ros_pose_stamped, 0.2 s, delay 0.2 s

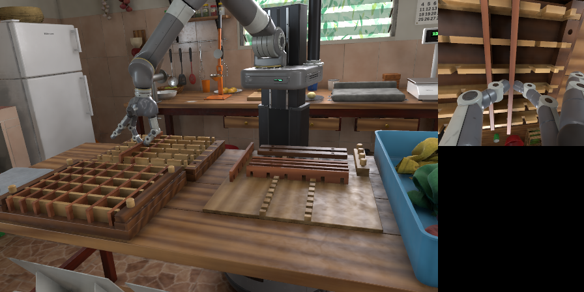R 559 -298 84, 4 -14 -99, 26 -95 14, 3, tips 0 -14 174, 30 115 165, 0 13 177, -30 126 155. Base. Camera 1355 626 418, -78 -55 -30, -56 82 -6
pose: {position: {x: 0.5591, y: -0.2979, z: 0.0843}, orientation: {x: 0.988, y: 0.134, z: 0.012, w: 0.071}}
gripper: {position: 0.0033}
thumb: {thumb_x: 0.0000, thumb_y: -0.0139, thumb_z: 0.1742}
index: {index_x: 0.0303, index_y: 0.1153, index_z: 0.1651}
middle: {middle_x: 0.0000, middle_y: 0.0127, middle_z: 0.1772}
ring: {ring_x: -0.0303, ring_y: 0.1264, ring_z: 0.1554}
base: {forward: 0.0000, left: 0.0000, turn_left: 0.000}

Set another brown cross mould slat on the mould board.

pose: {position: {x: 0.5602, y: -0.3018, z: 0.0702}, orientation: {x: 0.991, y: 0.135, z: 0.004, w: 0.005}}
gripper: {position: 0.0000}
thumb: {thumb_x: 0.0000, thumb_y: 0.0054, thumb_z: 0.1648}
index: {index_x: 0.0303, index_y: 0.1177, index_z: 0.1627}
middle: {middle_x: 0.0000, middle_y: -0.0216, middle_z: 0.1581}
ring: {ring_x: -0.0303, ring_y: 0.1260, ring_z: 0.1556}
